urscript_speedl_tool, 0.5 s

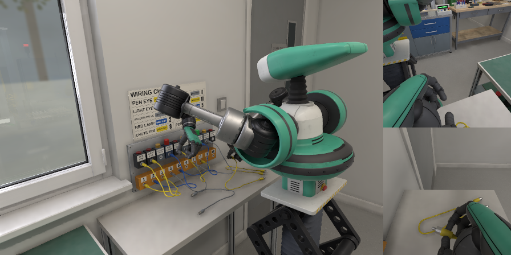R 214 571 1315, -36 85 39, 90 21 38, 3, tips 18 33 106, 19 58 108, 7 44 64, -11 42 57, -22 42 52. L -56 387 929, -45 84 -29, -65 -9 75, 13, tips 18 -27 106, 17 -67 107, 7 -43 74, -10 -40 66, -21 -39 59. Base. Camera 666, -1 27 96, 100 5 0

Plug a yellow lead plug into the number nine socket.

speedl(in_tool([0.032, -0.067, 0.035, 0.23, -0.10, -0.25]), a=5) # right
rq_move(255) # right
set_thumb([0.000, 0.000, 0.000]) # right
set_index([0.000, 0.000, 0.000]) # right
set_middle([0.000, 0.000, 0.000]) # right
set_ring([0.000, 0.000, 0.000]) # right
set_little([0.000, 0.000, 0.000]) # right
speedl(in_tool([0.000, 0.000, 0.000, 0.00, 0.00, 0.00]), a=5) # left
rq_move(221) # left
set_thumb([0.000, 0.000, 0.000]) # left
set_index([0.000, 0.000, 0.000]) # left
set_middle([0.000, 0.000, 0.000]) # left
set_ring([0.000, 0.000, 0.000]) # left
set_little([0.000, 0.000, 0.000]) # left
set_base([0.000, 0.000, 0.000])
